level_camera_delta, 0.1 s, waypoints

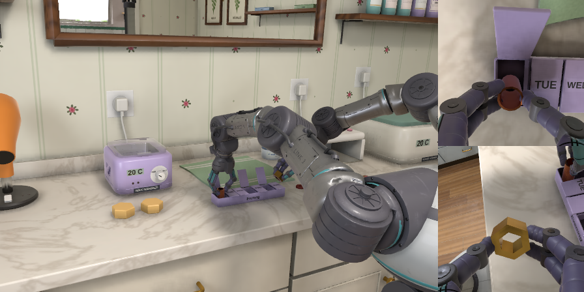R 159 326 934, -65 68 -32, -34 12 93, 20, tips 0 -16 96, 8 16 96, -8 15 96. L 16 381 972, -5 98 21, 92 -3 39, 11, tips 0 12 96, 8 -10 97, -8 -10 97. Camera 1224, 1 27 96, 100 -3 0

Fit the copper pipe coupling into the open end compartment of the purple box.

R500500500501499500485t500510497i500492498m500494499 L500494500501501500489t500487494i500510496m500510496
